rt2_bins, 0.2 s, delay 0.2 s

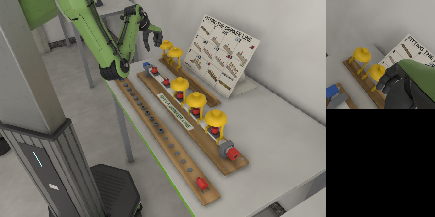R 465 -261 218, 0 1 -100, 92 -39 0, 44, tips 15 17 124, 24 77 125, 7 76 125, -10 40 66. Base. Camera -616 -743 786, 71 30 -63, 34 -94 -7

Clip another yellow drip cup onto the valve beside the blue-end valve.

0 128 128 128 128 128 128 138 128 128 128 128 128 128 128 128 128 128 128 128 128 128 143
